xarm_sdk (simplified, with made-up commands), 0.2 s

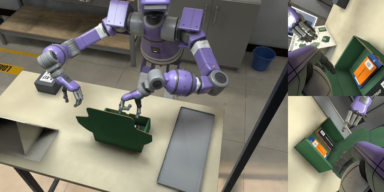R 542 -280 990, 35 -1 -94, 2 100 0, 43, tips 15 18 124, 21 75 125, 4 76 125, -12 76 122. L 528 -5 967, 49 -2 -87, 2 100 -1, 44, tips 15 -6 124, 15 -86 125, 6 -44 74, -10 -40 66. Base. Camera 1225 287 1916, -64 -20 -74, -28 96 -2
right.set_servo_cartesian([542.4, -280.4, 990.2, -179.9, 20.6, 178.7])
right.set_gripper_position(378)
right.move_thumb(14.9, 17.8, 124.3)
right.move_index(21.0, 75.3, 125.1)
right.move_middle(3.8, 75.5, 125.2)
right.move_ring(-12.1, 76.0, 121.7)
left.set_servo_cartesian([527.9, -4.9, 967.0, -179.4, 29.3, 178.9])
left.set_gripper_position(388)
left.move_thumb(14.9, -6.3, 124.0)
left.move_index(15.5, -86.4, 125.4)
left.move_middle(6.4, -43.7, 74.4)
left.move_ring(-9.8, -40.3, 65.7)
base.move(0.0, 0.0, 0.0)

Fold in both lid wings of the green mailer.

right.move_thumb(15.3, 18.4, 124.0)
right.move_index(21.0, 75.4, 125.1)
right.move_middle(3.8, 75.7, 126.0)
right.move_ring(-12.1, 75.8, 121.6)
left.set_servo_cartesian([527.9, -5.0, 966.9, -179.4, 29.3, 179.0])
left.set_gripper_position(609)
left.move_thumb(13.9, 12.8, 121.6)
left.move_index(16.5, -107.2, 119.9)
left.move_middle(4.9, -57.7, 97.5)
left.move_ring(-10.8, -44.8, 83.2)
base.move(-0.2, -0.1, 0.0)
